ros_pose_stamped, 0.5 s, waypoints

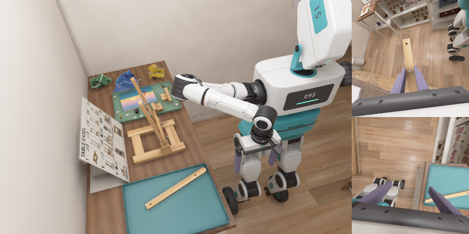R 323 -302 229, 0 0 -100, 0 -100 0, 128. L 291 481 271, 46 -34 -82, -88 -28 -38, 27. Base. Camera 815 -647 1042, -72 10 -69, 21 97 -9
right_pose: {position: {x: 0.3229, y: -0.3019, z: 0.2294}, orientation: {x: 1.000, y: 0.000, z: -0.001, w: 0.000}}
right_gripper: {position: 0.1280}
left_pose: {position: {x: 0.2905, y: 0.4808, z: 0.2708}, orientation: {x: -0.742, y: 0.598, z: -0.302, w: 0.013}}
left_gripper: {position: 0.0268}
base: {forward: 0.0000, left: 0.0000, turn_left: 0.000}

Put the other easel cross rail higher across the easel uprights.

right_pose: {position: {x: 0.3214, y: -0.3019, z: 0.2300}, orientation: {x: 1.000, y: -0.001, z: 0.000, w: 0.000}}
left_pose: {position: {x: 0.2887, y: 0.4809, z: 0.2714}, orientation: {x: -0.742, y: 0.598, z: -0.303, w: 0.013}}
left_gripper: {position: 0.0172}
base: {forward: -0.0877, left: 0.0000, turn_left: 0.000}
